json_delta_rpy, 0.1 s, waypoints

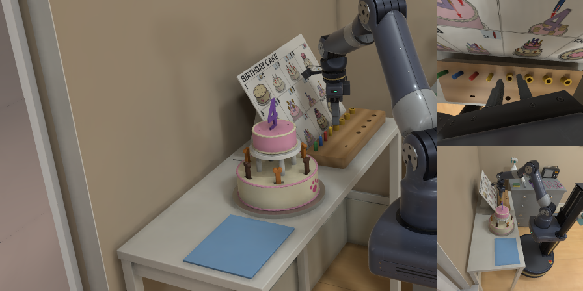R 445 -358 910, 0 0 -100, 36 -93 0, 30. Base. Camera -323 1450 1740, 50 -76 -41, -85 -51 -11

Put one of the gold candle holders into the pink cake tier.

{"arm": {"position": {"x": 0.0, "y": 0.0, "z": -4.0}, "rotation": {"roll": -0.1, "pitch": 0.0, "yaw": 0.2}}, "base": {"forward": 0.0, "left": -0.2, "turn_left": 0.0}}
